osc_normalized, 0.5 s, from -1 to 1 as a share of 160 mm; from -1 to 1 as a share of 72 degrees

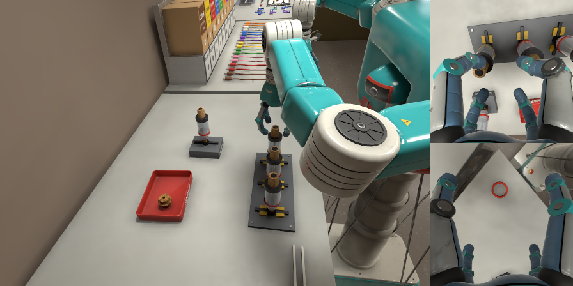R 310 -267 130, 0 0 -100, 3 100 0, 126, tips 0 -73 123, 72 0 123, 0 72 123, -72 0 123. L 396 142 173, 0 0 -100, -60 80 0, 55, tips 0 34 123, 34 0 123, 0 -34 123, -34 0 123. Base. Camera 425 689 564, 19 -76 -63, -98 -16 -10

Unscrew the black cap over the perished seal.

[-0.016, -0.011, -0.200, 0.001, -0.001, -0.007, -1.00, 0.000, 0.000, 0.000, 0.000, 0.000, 0.000, 0.000, 0.000, 0.000, 0.000, 0.000, 0.000, -0.006, -0.201, -0.155, -0.004, 0.001, -0.170, 0.12, 0.000, 0.000, 0.000, 0.000, 0.000, 0.000, 0.000, 0.000, 0.000, 0.000, 0.000, 0.000, 0.000, 0.000, 0.000]
